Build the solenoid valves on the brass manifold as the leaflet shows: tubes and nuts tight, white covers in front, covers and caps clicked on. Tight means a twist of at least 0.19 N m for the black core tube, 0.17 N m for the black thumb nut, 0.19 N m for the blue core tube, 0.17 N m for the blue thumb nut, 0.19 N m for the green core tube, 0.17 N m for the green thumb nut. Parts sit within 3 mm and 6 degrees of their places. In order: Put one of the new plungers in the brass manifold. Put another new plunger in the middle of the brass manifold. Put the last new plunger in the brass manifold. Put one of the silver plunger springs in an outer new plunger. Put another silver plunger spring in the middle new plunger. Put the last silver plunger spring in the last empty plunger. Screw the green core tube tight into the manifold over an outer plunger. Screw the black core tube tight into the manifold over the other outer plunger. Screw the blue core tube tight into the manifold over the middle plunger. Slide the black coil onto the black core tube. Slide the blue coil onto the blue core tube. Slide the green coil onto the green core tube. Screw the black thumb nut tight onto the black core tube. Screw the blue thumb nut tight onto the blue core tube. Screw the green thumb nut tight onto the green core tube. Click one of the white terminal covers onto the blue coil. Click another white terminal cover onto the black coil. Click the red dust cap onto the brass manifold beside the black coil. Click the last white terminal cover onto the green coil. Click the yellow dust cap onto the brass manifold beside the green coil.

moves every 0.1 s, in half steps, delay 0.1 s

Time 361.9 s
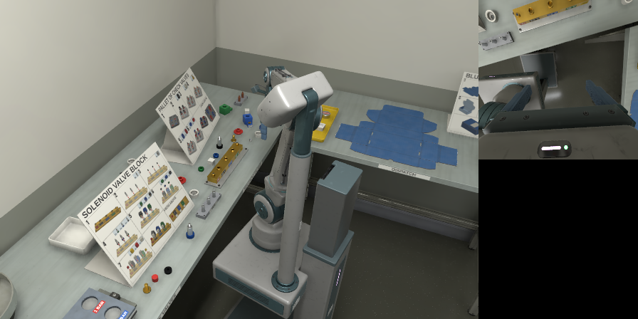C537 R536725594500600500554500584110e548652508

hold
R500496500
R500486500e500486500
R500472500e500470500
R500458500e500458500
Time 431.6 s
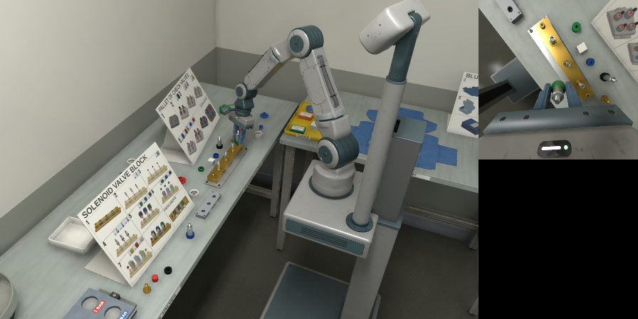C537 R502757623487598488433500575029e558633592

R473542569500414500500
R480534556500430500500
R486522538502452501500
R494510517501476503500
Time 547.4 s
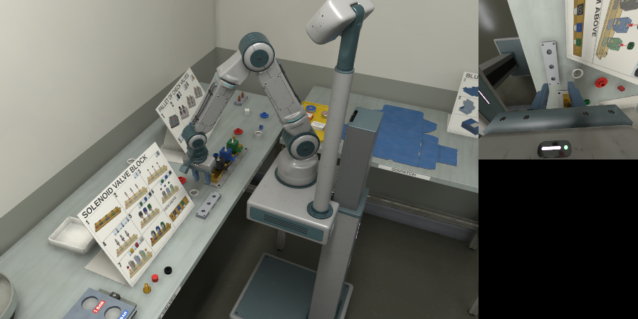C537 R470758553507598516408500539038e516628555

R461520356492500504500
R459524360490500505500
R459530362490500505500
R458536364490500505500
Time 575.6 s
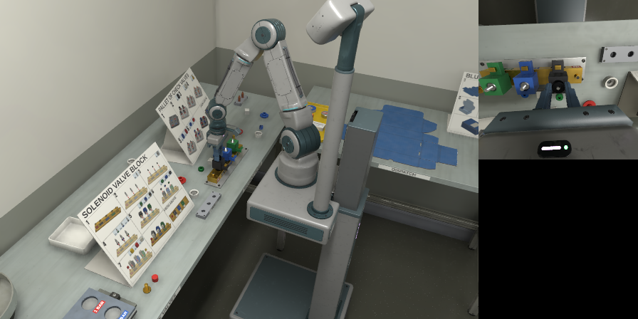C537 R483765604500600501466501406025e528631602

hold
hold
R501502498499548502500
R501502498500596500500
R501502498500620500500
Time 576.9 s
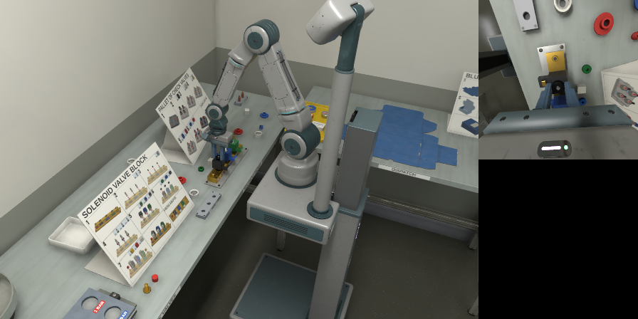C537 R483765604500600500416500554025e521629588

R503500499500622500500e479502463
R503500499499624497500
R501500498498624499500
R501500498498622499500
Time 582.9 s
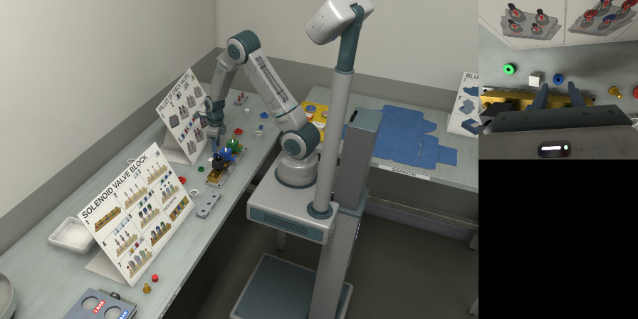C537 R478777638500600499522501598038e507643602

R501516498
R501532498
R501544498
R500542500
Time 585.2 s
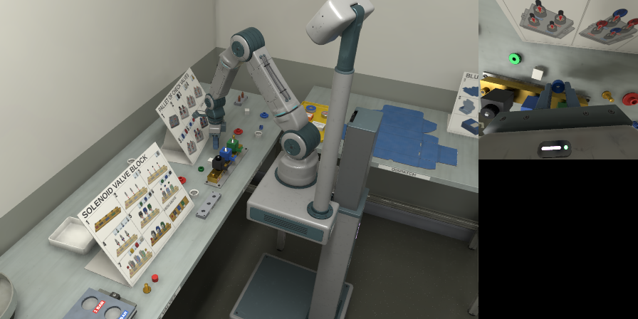C537 R479772636500600499498501600025e511639601

R509454488500388500500
R508456484500386500500
R511460483500386500500
R513464481500386500500
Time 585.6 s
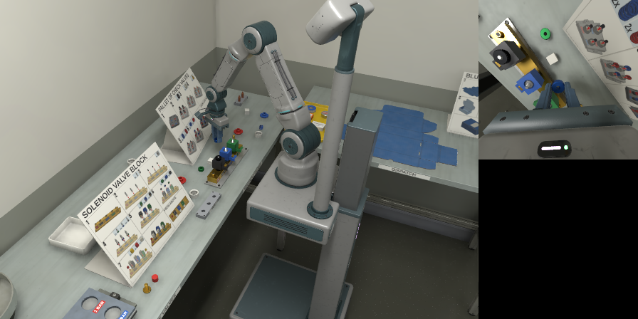C537 R480762634500600499429501571025e521633600

R515474476500386500500
R517484470500388500500
R520496469500388500500
R522506470500388500500
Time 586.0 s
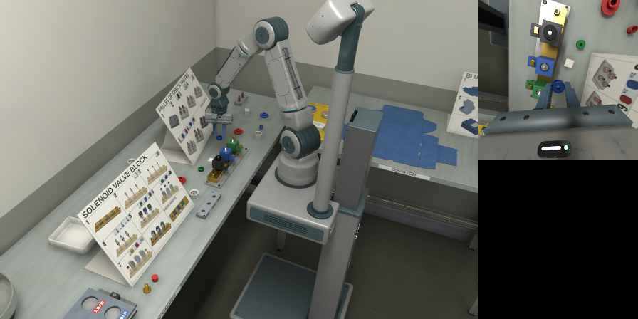C537 R483756629501600500400501498025e530629600

R525516471498394499500
R525520473498404499500
R518518479499426502500
R511514487499448502500e517508523
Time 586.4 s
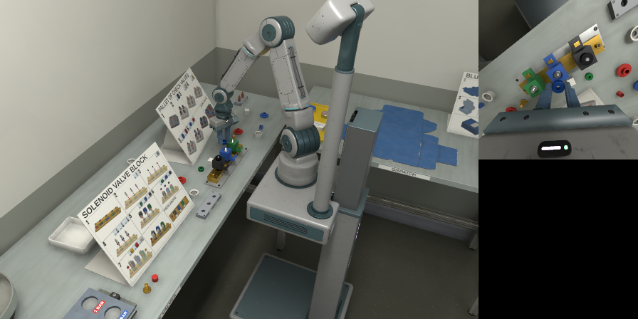C537 R488759623501600500429501430025e535629602

R505506493500474500500e516508521
R503502499500490500500e509504512
hold
hold
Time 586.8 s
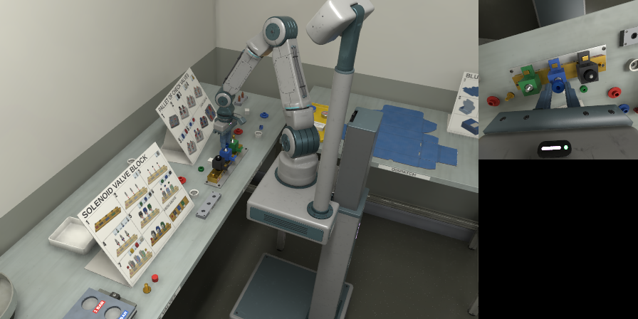C537 R490761621500600500448500415025e538630605

hold
R500502500
R498506499
R498510499
R499512502
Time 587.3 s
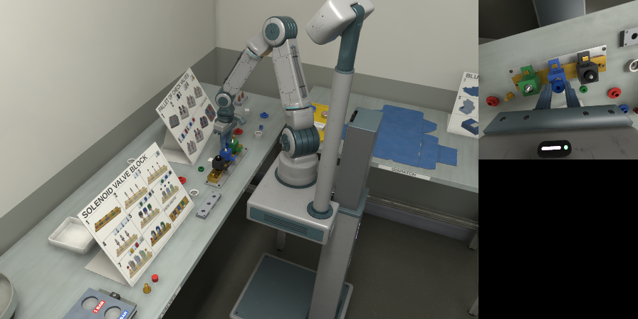C537 R489761621500600500448500415025e537630606

R500512500
R500512500
R500512500
R500508500
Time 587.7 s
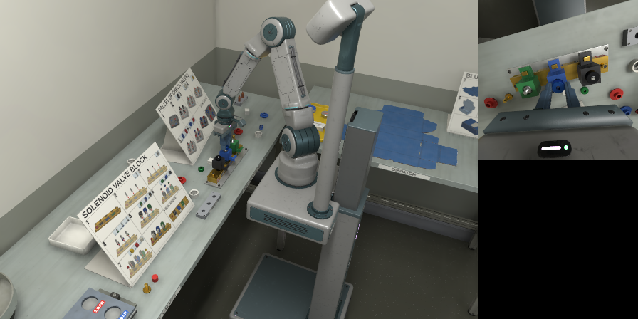C537 R489764621500600500448500415025e536631607

R501504498
hold
hold
R501504498498550499500
R501504498498600499500
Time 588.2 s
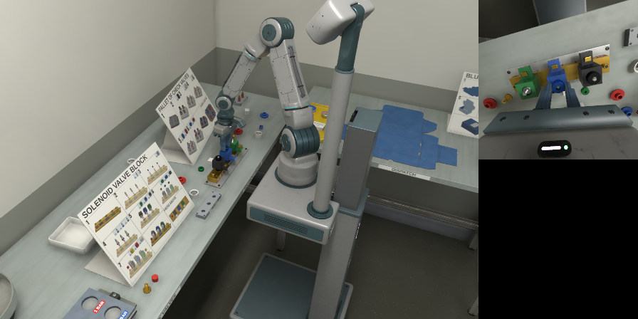C537 R489764621500600501448500415025e535631608

R501504498500626500500
R501504498500628500500
R501504498498628499500
R499504497498628499500
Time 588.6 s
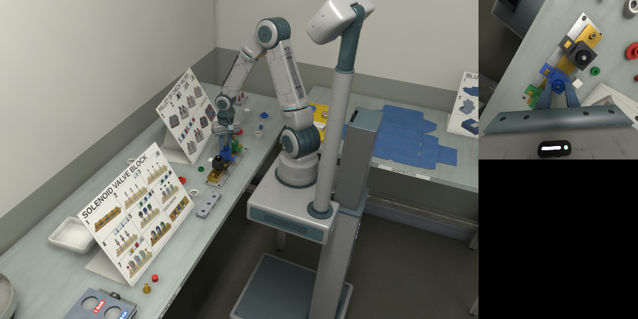C537 R490764621500600500403500476025e531630602

R499504497498628499500
R499504497501628498500
R499504497501628498500
R499504497500628500500
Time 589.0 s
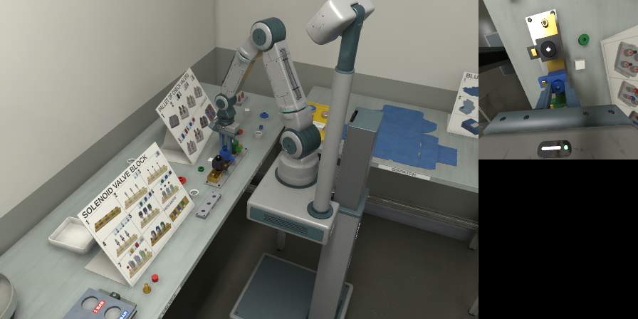C537 R490765621500600500421500561025e526629597

R499504497499628502500
R497504497500628500500
R497504497498628499500
R497504497500628500500
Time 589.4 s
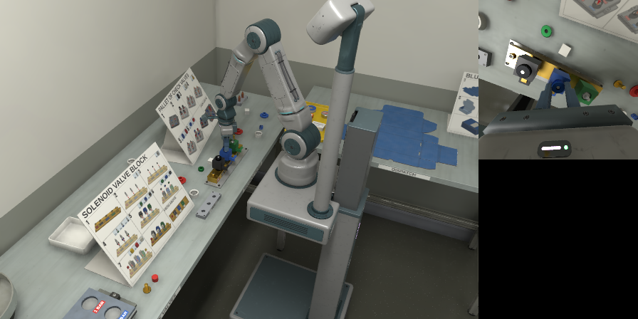C537 R490765621500600500498500600025e521629591

R496504499500628500500e469506468
R496504499500628500500e470508466
R496504499500628500500e471508468
R496504499499628502500e470508470
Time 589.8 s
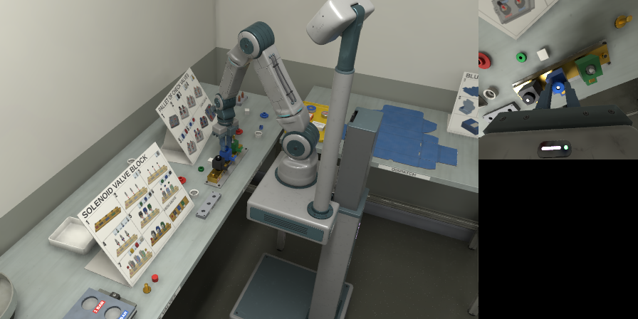C537 R490765621500600500577500564025e516630584

R496504499499630502500e469508468
R496502499500630500500e469512468
R496502499500628500500
R498502499500628500500
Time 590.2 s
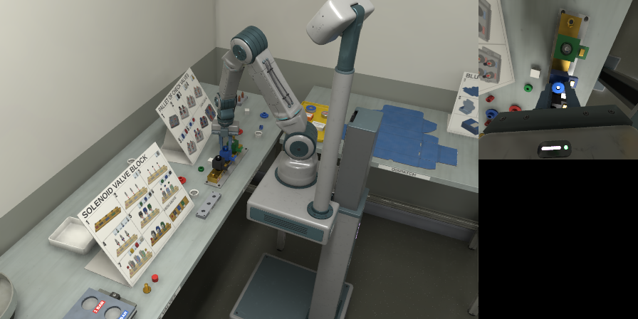C537 R490765620500600500598500479025e510632578

R498502499500628500500
R498502499500628500500
R498502499500628500500
R499504497500628500500
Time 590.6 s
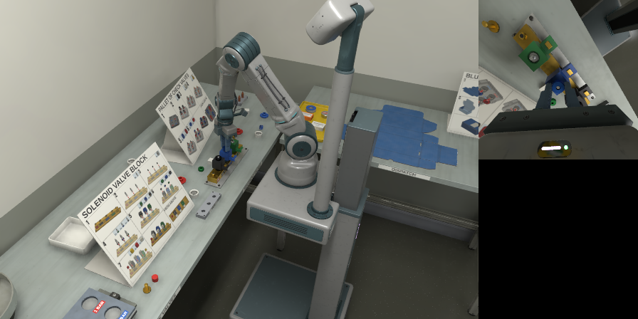C537 R489765621500600500545500411025e504635571

R499504497500628500500
R501504498500624500500
R501504498498600499500e464530464
R501502498500572500514
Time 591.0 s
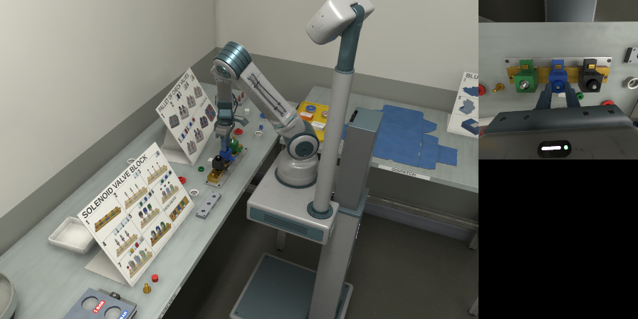C537 R489765621500600501459501409025e497640563

R499502497500538500511
hold
hold
hold
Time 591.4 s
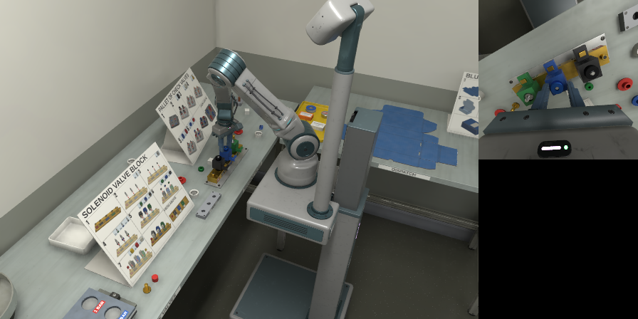C537 R489765621500600501432500427036e494643559

hold
R502500501500452500500
R502500501500402500500
R501498503500376500500
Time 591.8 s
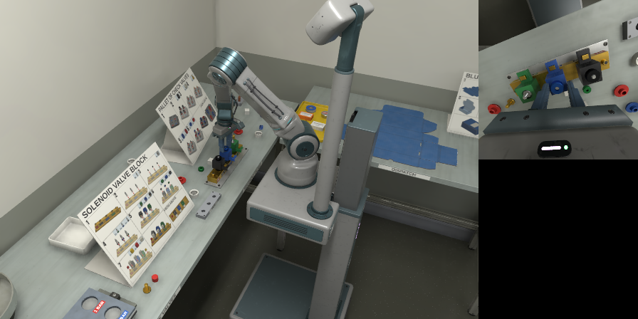C537 R489765621500600501449501414036e495642560

R500498500500374500500
R500498500500372500500
R502498501500372500500
R502498501500374500500
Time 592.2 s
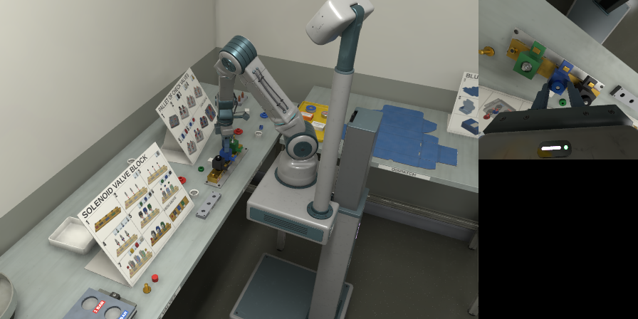C537 R490765621500600501535501407036e502636569

R500500500500374500500
R498500499500374500500
R500500500500374500500
R500500500500374500500
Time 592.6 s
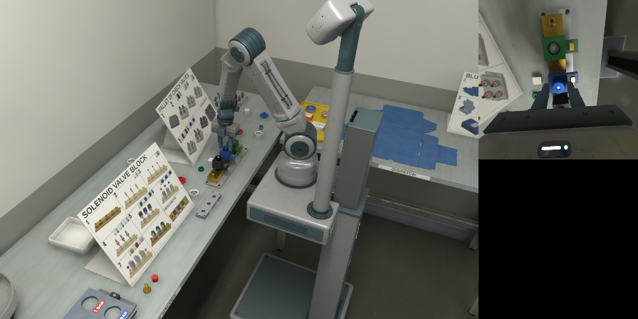C537 R490765621499600500595501469036e509632577

R500500500500374500500
R500500500500374500500
R502500501500374500500
R500500500500374500500
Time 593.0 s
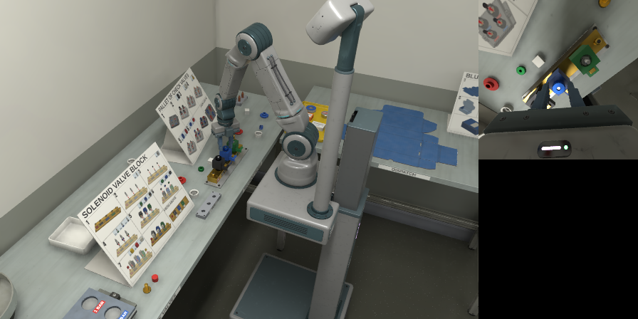C537 R490765621499600500583501556036e515630583

R500500500500374500500
R498498499500374500500e517498523
R500498500500374500500
R500500500500374500500
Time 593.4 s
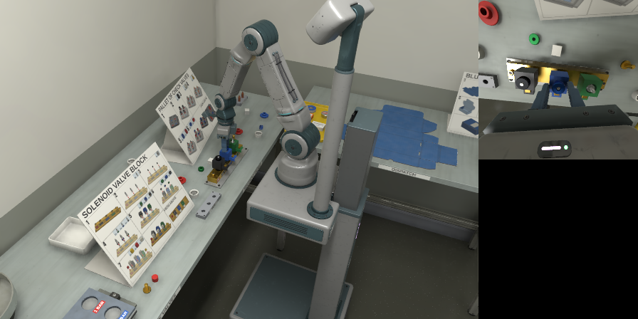C537 R490765621500600499508501600036e520629589

R502500501500374500500
R500500500500374500500
R501500498500374500500
R500500500500374500500
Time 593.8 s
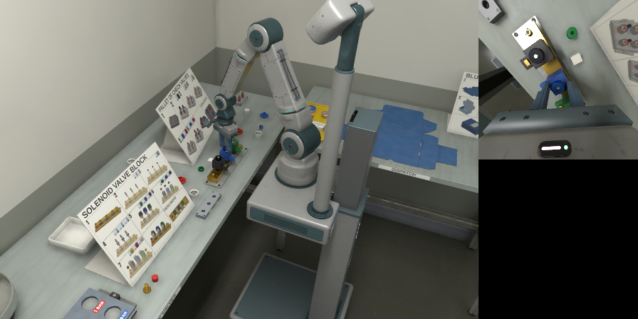C537 R490765621500600499427501568036e524629595

R500500500500374500500
R500500500500374500500
R500502500500374500500
R500502500500374500500
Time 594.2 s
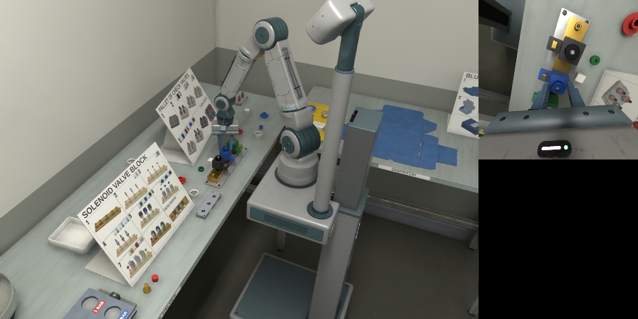C537 R489765621501600500401501485036e529630601

R500500500499380502500
R500500500499402502500
R500500500500430500477
R500500500500462500500
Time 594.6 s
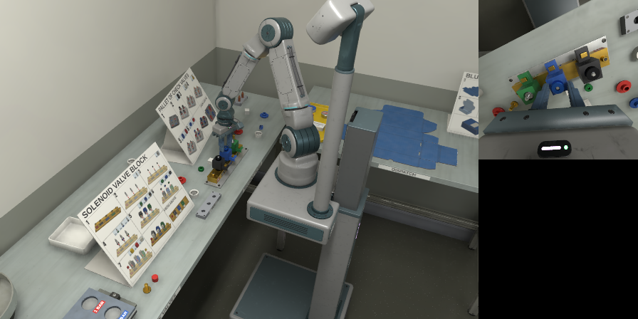C537 R489765621500600500439500420034e534631607

hold
hold
hold
hold
R498500499500550500500
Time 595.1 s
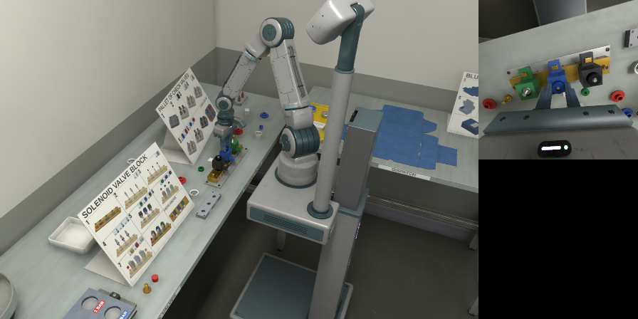C537 R490765621500600500448501414025e535632608

R498500499500600500500
R499500497500626500500
R499500497500626500500
R499500497500628500500
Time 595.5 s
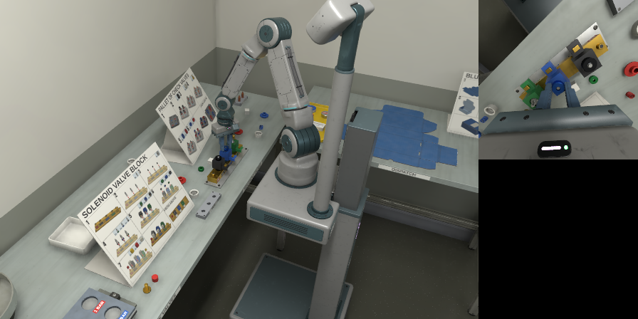C537 R490765621501600500411501454025e532631604

R499500497500628500500
R499500497500628500500
R499500497500628500500
R499500497500628500500
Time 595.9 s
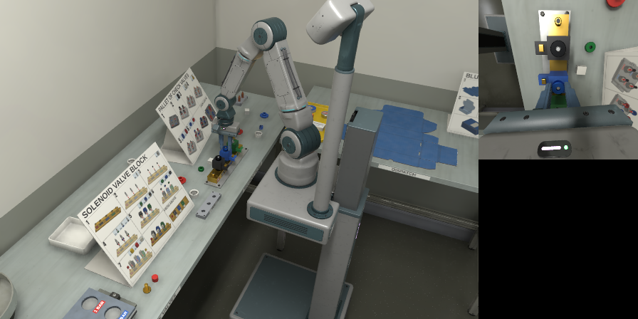C537 R490765621500600500409500541025e527630598

R499500497500626500500
R499500497500626500500
R499498497500628500500
R499498497500628500500
